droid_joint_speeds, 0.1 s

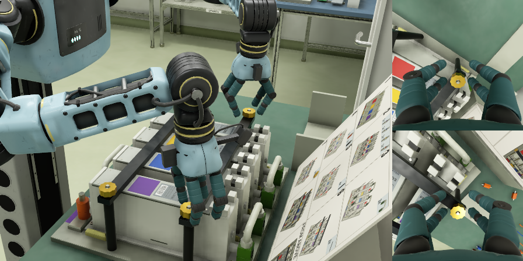R joints 60 56 -50 94 75 -100 80, 515 -315 155, 6 5 -100, 65 -76 0, 38, tips 19 -27 131, 19 27 131, -19 28 131, -19 -28 131. L joints 89 22 -88 85 89 -96 -84, 492 67 155, -4 7 -100, 84 55 0, 39, tips 19 28 131, 19 -27 131, -19 -28 131, -19 28 131. Torso joints 737. Base. Camera 710 -896 636, -29 82 -49, 94 35 3

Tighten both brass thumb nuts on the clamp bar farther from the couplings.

[0.08, -0.03, -0.08, -0.05, 0.12, -0.15, -1.92, 0.65, 0.000, 0.000, 0.000, 0.000, 0.000, 0.000, 0.000, 0.000, 0.000, 0.000, 0.000, 0.000, -0.03, 0.00, 0.03, 0.00, 0.09, 0.08, 1.88, 0.66, 0.000, 0.000, 0.000, 0.000, 0.000, 0.000, 0.000, 0.000, 0.000, 0.000, 0.000, 0.000, -0.005, 0.000, 0.000, 0.00]
